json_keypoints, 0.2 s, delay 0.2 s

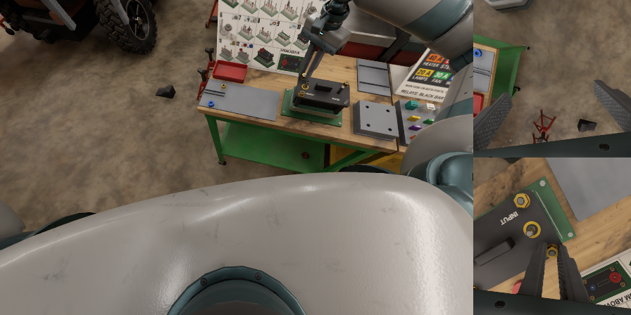R 565 -353 111, 0 0 -100, 88 47 0, 17. L 657 267 295, 0 0 -100, 0 100 0, 128. Head -10 69. Camera 111 -10 554, 35 -6 -93, -17 -98 0
{"right": {"points": [564.8, -353.3, 230.6, 548.1, -362.3, 110.6, 581.1, -344.6, 110.6]}, "left": {"points": [657.7, 267.1, 414.5, 657.4, 341.3, 294.6, 657.5, 193.3, 294.4]}, "head": [-0.176, 1.201]}

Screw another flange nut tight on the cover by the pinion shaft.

{"right": {"points": [564.8, -353.7, 232.0, 541.4, -365.9, 112.0, 587.9, -341.7, 111.9]}, "left": {"points": [657.3, 267.2, 414.1, 657.1, 341.3, 294.2, 657.2, 193.3, 294.0]}}
